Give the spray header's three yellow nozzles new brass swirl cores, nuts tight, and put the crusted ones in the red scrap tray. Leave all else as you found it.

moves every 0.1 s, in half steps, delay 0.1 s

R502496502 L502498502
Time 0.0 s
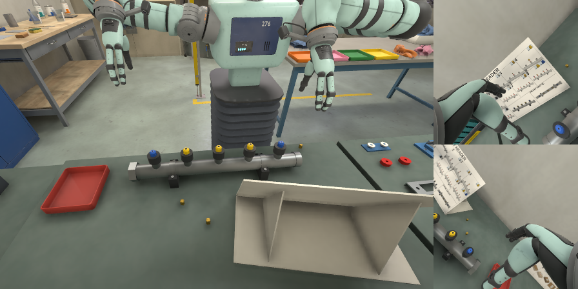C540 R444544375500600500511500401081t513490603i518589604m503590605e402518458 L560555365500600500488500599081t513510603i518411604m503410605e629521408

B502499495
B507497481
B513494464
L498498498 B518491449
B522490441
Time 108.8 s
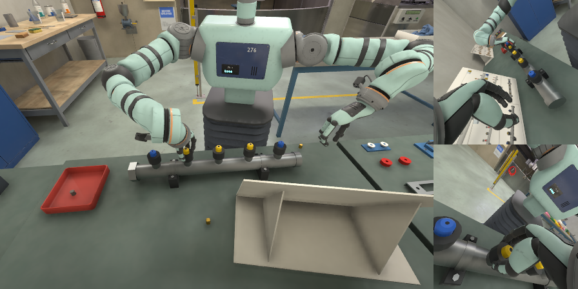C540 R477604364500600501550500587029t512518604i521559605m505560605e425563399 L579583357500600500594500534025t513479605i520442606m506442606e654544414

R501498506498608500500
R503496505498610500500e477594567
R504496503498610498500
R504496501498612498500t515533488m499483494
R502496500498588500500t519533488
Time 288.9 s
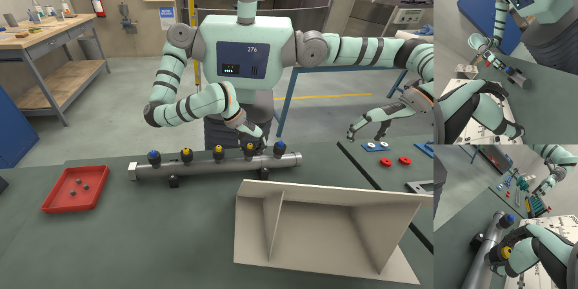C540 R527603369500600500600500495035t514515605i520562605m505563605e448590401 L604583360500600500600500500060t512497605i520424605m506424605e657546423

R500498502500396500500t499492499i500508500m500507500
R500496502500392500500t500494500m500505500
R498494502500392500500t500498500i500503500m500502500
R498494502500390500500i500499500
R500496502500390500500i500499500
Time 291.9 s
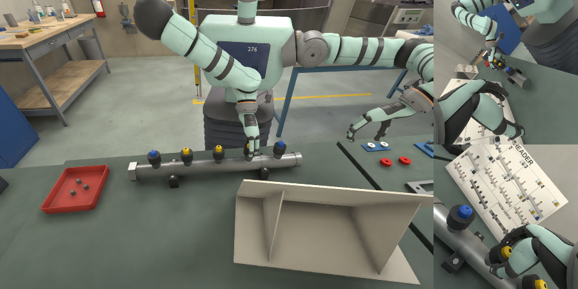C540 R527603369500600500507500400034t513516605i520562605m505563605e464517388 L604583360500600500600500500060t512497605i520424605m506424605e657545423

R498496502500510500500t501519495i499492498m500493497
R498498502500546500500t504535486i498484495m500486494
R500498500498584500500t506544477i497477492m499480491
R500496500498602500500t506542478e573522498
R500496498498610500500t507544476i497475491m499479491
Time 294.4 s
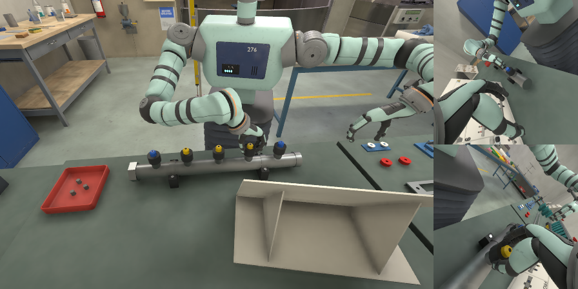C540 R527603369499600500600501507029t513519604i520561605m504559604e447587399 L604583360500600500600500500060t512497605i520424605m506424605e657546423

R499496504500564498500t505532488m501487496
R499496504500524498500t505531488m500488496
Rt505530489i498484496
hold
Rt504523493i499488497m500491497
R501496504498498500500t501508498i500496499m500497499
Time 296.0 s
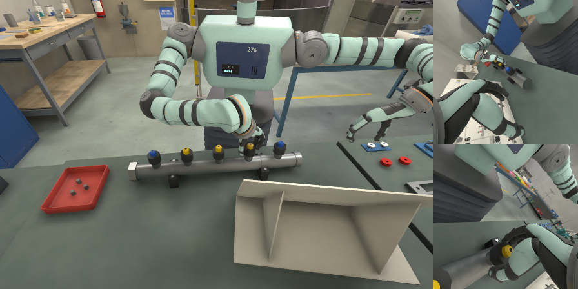C540 R527603369500600500565500576049t513508604i520569605m506569605e457567388 L604583360500600500600500500060t512497605i520424605m506424605e657545423

R497496504498390500500
R498496502498390500500
R498496502500390502500
R498496502498390502500
R500496502498390500500e573440512
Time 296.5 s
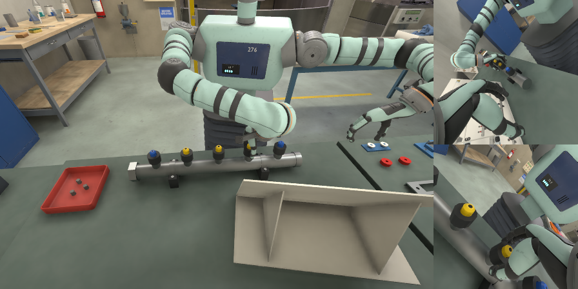C540 R527603369500600501468499595047t513509604i520569605m506569605e479543384 L604583360500600500600500500060t512497605i520424605m506424605e657545423

R499498504498388502500
R497498504498388502500
R497498504500390502500
R497498504500390500500
R497498504500390500500e493462505
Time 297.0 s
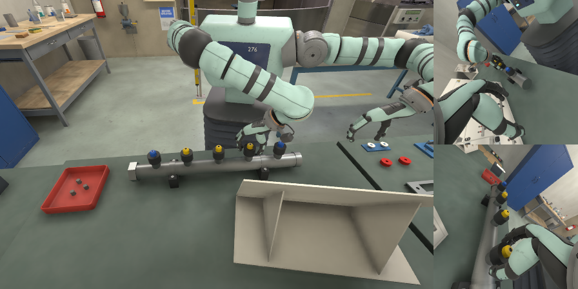C540 R527603369500600500402500520047t513509604i520569605m506569605e488529387 L604583360500600500600500500060t512497605i520424605m506424605e657545423

R497496504500390500500
R500496502500392500500
R499498504500392500500e464468500
R499496504500392500500
R498496502500392500500
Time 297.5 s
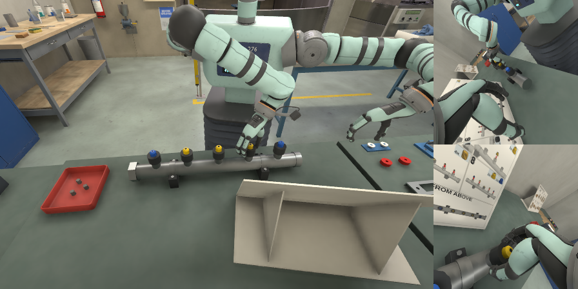C540 R527603369499600500434500425047t513509604i520569605m506569605e479519388 L604583360500600500600500500060t512497605i520424605m506424605e657545423

R498496502500392498500e423486497
R497498504500400498500
R497498504500440498500
R498498502500480498500
hold
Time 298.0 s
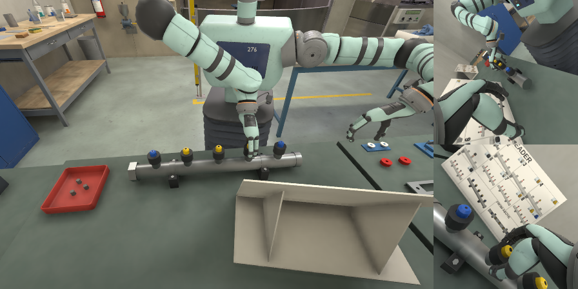C540 R527603369500600500508500400047t513509604i520569605m506569605e464517388 L603583360500600500600500500060t512497605i520424605m506424605e657545423

hold
hold
hold
R498496502500502500500t500506500i500494500m500495500
Rt500512500i500489500m500489500
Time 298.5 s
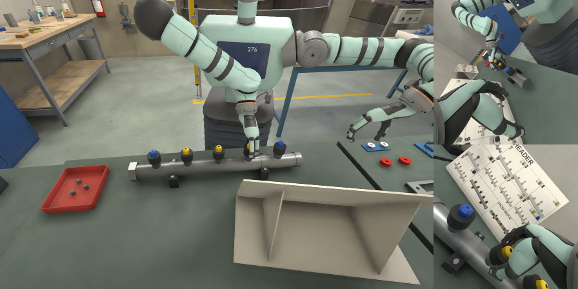C540 R527603369500600500508500400046t513509604i520569605m506569605e464517388 L604583360500600500600500500060t512497605i520424605m506424605e657545423

R499498504500504500500t500503500i500497500m500496500
R497498504500510500500t501513498i499495499m500495499
R498498502500546500500t502528492i499488497m499489496
R498498500500584500500t505542481i498478493m499480492
R500496500500602500500t506543479i498478493m499479491
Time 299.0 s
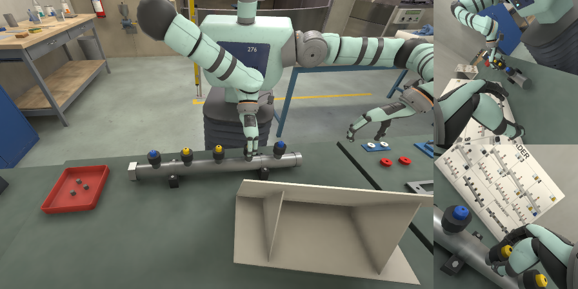C540 R527603369500600501483501402031t512518604i520561605m505561604e472517388 L604583360500600500600500500060t512497605i520424605m506424605e657545423

R500496500498610500500t506544477i497476492m499478491e565530499
R498496500498610502500
R498496500500610500500t508544476
R498498502500612500500t509542479i495480493m500480492
R496498501500612500500t509536484i495483494m501483493
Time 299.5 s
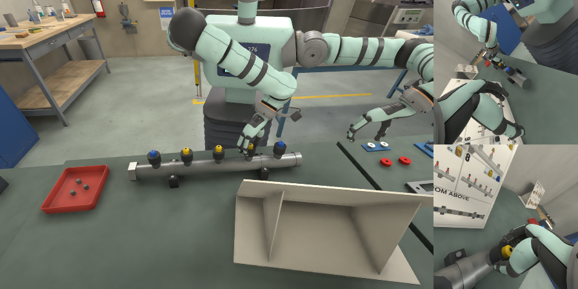C540 R528603369500600500407500464028t509519604i522559605m504560605e486526388 L604583360500600500600500500060t512497605i520424605m506424605e657545423

R496498501498610500500t509532488i496485496m501485495
R498498502498608500500t507529490i498486496m501487496e503552492
R498498502500608500500t506527491m501488496
R496498501500610500500t505525492i497486496
R496498501498610500500
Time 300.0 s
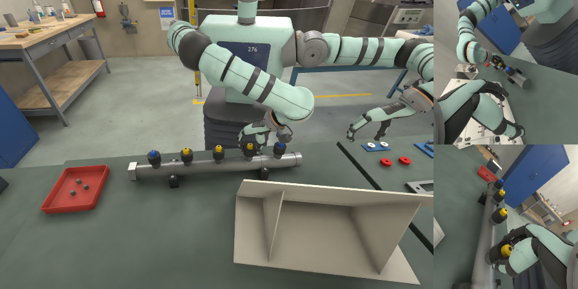C540 R528603369500600500422500562029t512519604i521561605m505560605e485538385 L604583360500600500600500500060t512497605i520424605m506424605e657545423

R496498501498610500500t505524492i497487496m500489496
R496498501500610498500t504528490i498484496m500487495e424578493
R496498501500610498500t505533487i498482495m500484494
R496498501500612498500t505540481i497478493m500481492
R497498504498612500500t506541480i496477492m500480492
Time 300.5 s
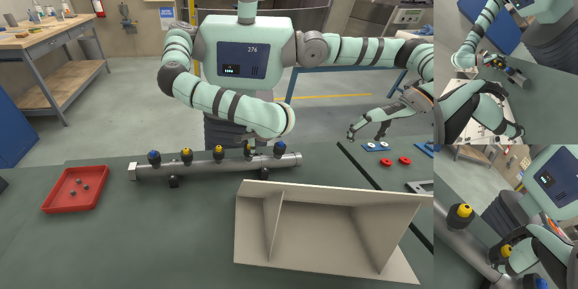C540 R528603369500600500514500599029t513518604i521561605m505560605e464559385 L604583360500600500600500500060t512497605i520424605m506424605e657545423

R497498504500610500500t505540481i496478493m499481492e425596534
R497498504500610498500t505539482i497480493m499482493
R498498502498612498500t505536485i497482494m500484494
R498498502498612498500t505532487i498483495m501486495e458584554
R499498504498610498500t504530489i497485496m501487495
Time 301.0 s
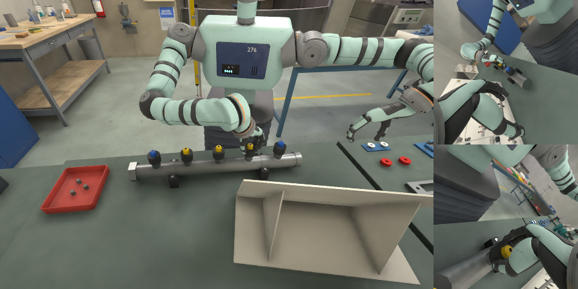C540 R527604369499600500593501537029t513518604i520560605m505560605e448583396 L604583360500600500600500500060t512497605i520424605m506424605e657545423

R499498504498602498500t504528490m500488496
R500496502498564498500t504527491i497486496
R500496502498524498500i498486496m500489496
Rt504526491
Rt504527491
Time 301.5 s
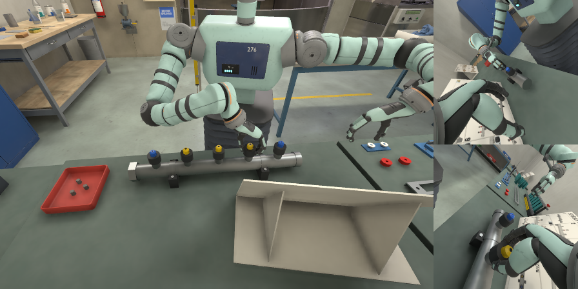C540 R527604369500600500598500478030t513518604i520560605m505560605e446590402 L604583360500600500600500500060t512497605i520424605m506424605e657545423

Rt503522494i498489497m500491497
R499496504500498500500t501508499i499496499m500497499
R499496504500496500500t500499500i500501500m500501500
R500496502498496500500t500499500i500501500m500501500
R498496502498490500500t500499500i500502500m500502500
R497498504498456500500t500499500i500503500m500503500
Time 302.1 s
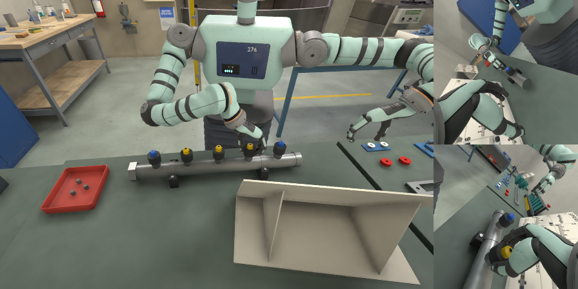C540 R527604369500600500598500481034t513515605i520562605m504561605e446590402 L604583360500600500600500500060t512497605i520424605m506424605e657545423

R498498502500420500500t500494499i500506500m500506500
R498498500500404500500t500492499i500507500m501509500e523444457
R500496500500398500500t500494500i500504500m501505500
R500496502500396500500t500498500
R500496502500396500500
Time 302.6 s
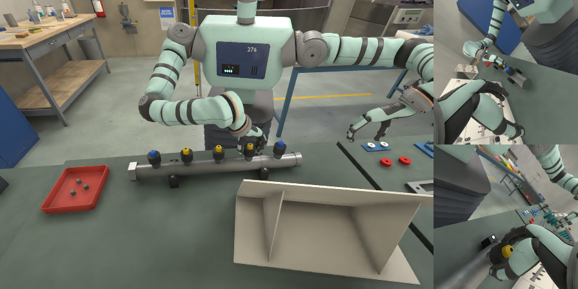C540 R527604369500600500582500557048t513508604i520569605m505569605e452573391 L604583360500600500600500500060t512497605i520424605m506424605e657545423

R498496502500396500500t500502500
R497496504498396500500
R497496504498396500500e584420482
R500496502498396500500
R500496502498396500500
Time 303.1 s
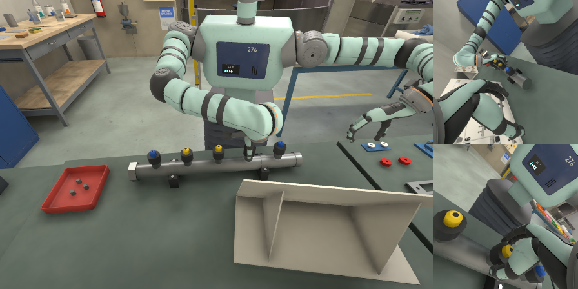C540 R527604369500600500498500600046t513510604i520569605m505569605e472551384 L604583360500600500600500500060t512497605i520424605m506424605e657545423

R498496502498396502500
R497496504498396502500
R497496504500394502500
R497498504500394502500
R499498504500396500500e518458511
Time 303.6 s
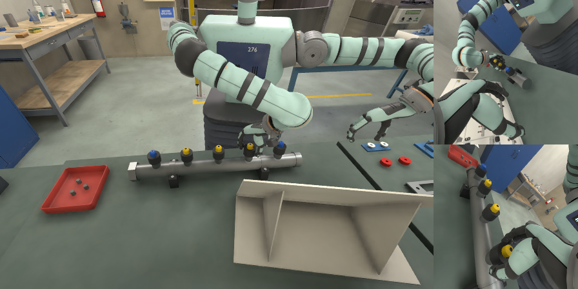C540 R527603369500600500415500553046t513510604i520569605m505569605e487534387 L604583360500600500600500500060t512497605i520424605m506424605e657545423

R498498502498396500500
R498496502498396500500
R499496504500398500500e481464503
R499496504500398500500
R499498504500398500500
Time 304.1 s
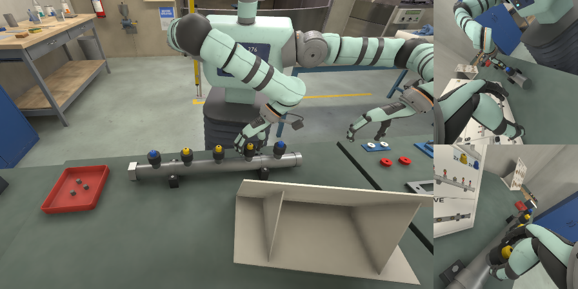C540 R527604369500600500409500458046t513510604i520569605m505569605e484523388 L604583360500600500600500500060t512497605i520424605m506424605e657545423

R497498504500398500500e454474498
R498496502500398500500
R498496502500398500500
R498498502500398500500
R497498504500404498500e417504498
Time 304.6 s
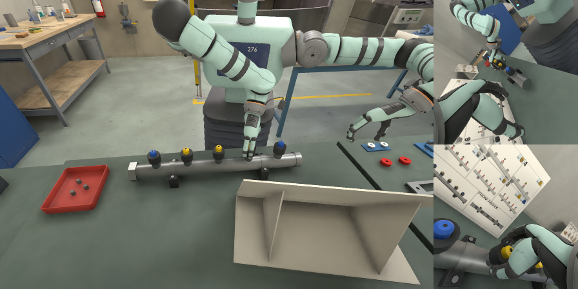C540 R527603369499600500485500401046t513510604i520569605m505569605e468516388 L604583360500600500600500500060t512497605i520424605m506424605e657545423

R497498504500442498500
R498496502500480498500
hold
hold
hold
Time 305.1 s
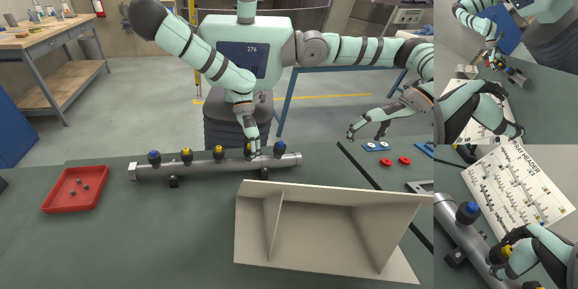C540 R527603369500600500522500402046t513510604i520569605m505569605e461517388 L604583360500600500600500500060t512497605i520424605m506424605e657545423

hold
R498498502500502500500t500506500i500494500m500495500
R498498502500504500500t500512500i500489500m500489500
R500498502500504500500t500512500i500488500m500488500
R500496502500510500500t500511500i500488500m500488500
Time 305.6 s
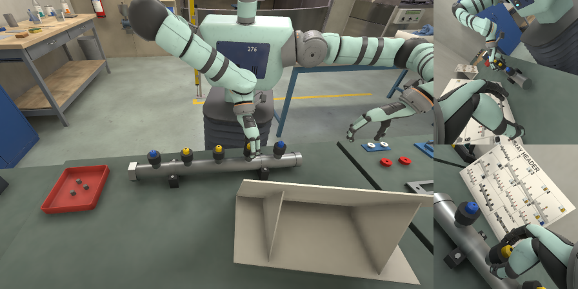C540 R527604369500600500520500402034t513516604i521562605m505563605e461517388 L604583360500600500600500500060t512497605i520424605m506424605e657545423

R498496502500544500500t501504499i499497499m500499499
R498498502500580500500t502518495i498492497m500494496
R499498504500600500500t504531489i497487495m499489494
R500498502498606500500t505534488i498485496m499487495
R500496502498606500500t506534487i498483495m499485495
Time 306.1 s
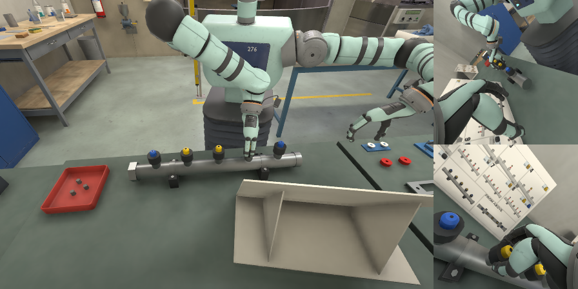C540 R527604369500600501459501409030t511518604i520560605m505560604e477519388 L604583360500600500600500500060t512497605i520424605m506424605e657545423

R498496500500606500500i498482495e555536499
R498496500500608500500
R498496500500608500500
R498496502500606500500
R498496502498606500500
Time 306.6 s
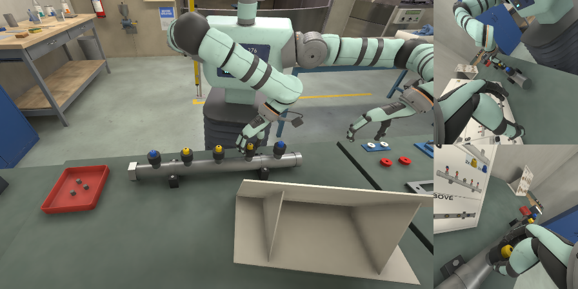C540 R527604369500600501401501485029t510518604i521559605m505560605e487528387 L604583360500600500600500500060t512497605i520424605m506424605e657545423

R498498500498606500500
R498498500500608500500e489554492
R498496500500608500500t509533487
R496498501500608500500
R496498501500606500500
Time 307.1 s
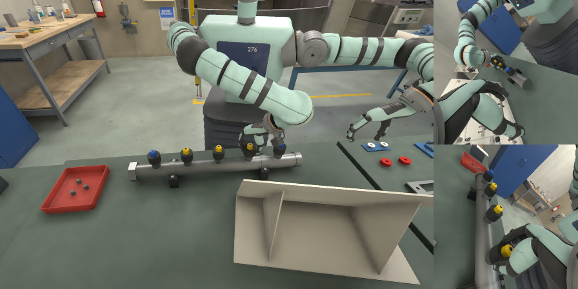C540 R528604369500600500435500576029t511518604i521560605m505560605e482541385 L604583360500600500600500500060t512497605i520424605m506424605e657545423

R494498501500606500500
R494498501498608498500e417580498
R493498503498608498500
R493498503500608498500
R495498503502608498500e424594530
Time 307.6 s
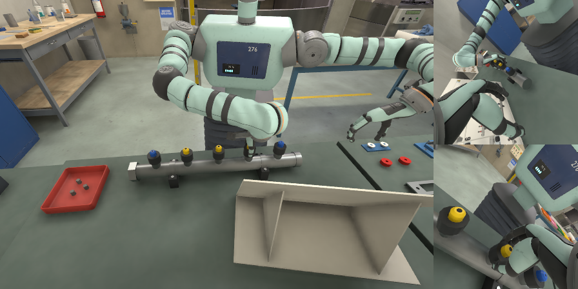C540 R527604369500600499528501596029t512518604i521560605m505560605e461562386 L604583360500600500600500500060t512497605i520424605m506424605e657545423

R495498505500608498500
R497496506500608498500
R499496504500608498500e457584550
R499496504500602498500t516533487i495483495m500483494
R499496504500566498500
